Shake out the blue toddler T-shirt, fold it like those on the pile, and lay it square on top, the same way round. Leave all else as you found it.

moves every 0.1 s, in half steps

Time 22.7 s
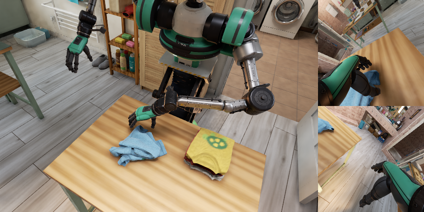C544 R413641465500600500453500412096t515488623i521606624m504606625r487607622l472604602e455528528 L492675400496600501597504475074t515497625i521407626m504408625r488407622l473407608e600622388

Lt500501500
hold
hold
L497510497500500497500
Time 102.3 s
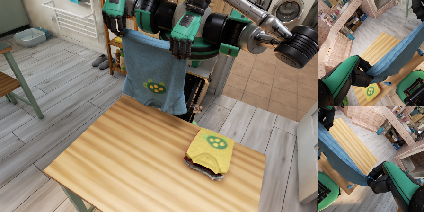C544 R470583437506598520473521406000t516545622i522557626m504555624r488550622l472552609e425560514 L523586408514598517562478575000t517452621i520440626m504444624r487447622l473445610e604562382

R506518518510500498500 L509516521507500495500
R504518514 L505518515
R503520508504500498500 L504520511503500497500
R500524503 L500524503
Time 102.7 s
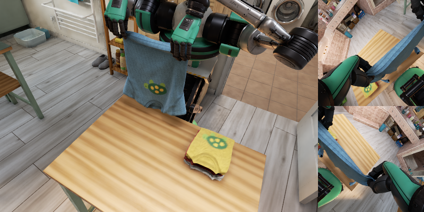C544 R471587440507597525473526407000t516545622i522557626m504555624r488550622l472552609e425562515 L524590411516597520561475575000t517452620i520440626m504444624r487447622l473445610e604564381

R498526496 L500526497
R498530493 L498528493
R499532489 L496530489
R496536483 L492536485
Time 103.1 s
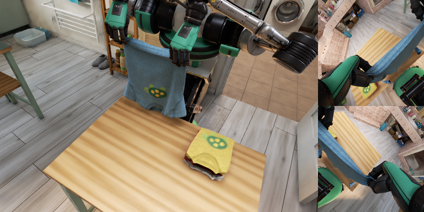C544 R470593438507597525473526407000t516545622i522557626m504555624r488550622l472552609e424564515 L524596410516597520561474575000t517452620i520440626m504444624r487447622l473445610e604567381

R491540477499500502500 L489538480
R484542470 L485542471
R479542466497500500500 L483544464499500502500
R479544463 L482546463
